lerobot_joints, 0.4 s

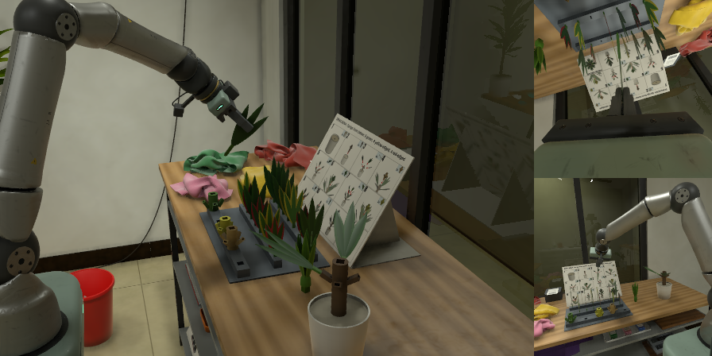R joints -39 18 4 97 -46 37 83, 555 356 323, 68 8 -73, 8 98 19, 1. Torso joints 504. Base. Camera 230 -918 703, 26 89 -37, 96 -29 -2
{"j1.pos": -39.3, "j2.pos": 18.1, "j3.pos": 4.4, "j4.pos": 97.0, "j5.pos": -45.7, "j6.pos": 36.6, "j7.pos": 82.7, "grip.pos": 1, "t1.pos": 503.8, "forward.pos": 0.0, "left.pos": 0.0, "turn_left.pos": 0.0}

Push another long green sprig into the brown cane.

{"j1.pos": -17.3, "j2.pos": 9.9, "j3.pos": 12.3, "j4.pos": 104.3, "j5.pos": -15.1, "j6.pos": 29.0, "j7.pos": 47.5, "grip.pos": 0, "t1.pos": 503.7, "forward.pos": 0.0, "left.pos": -0.2, "turn_left.pos": 0.0}
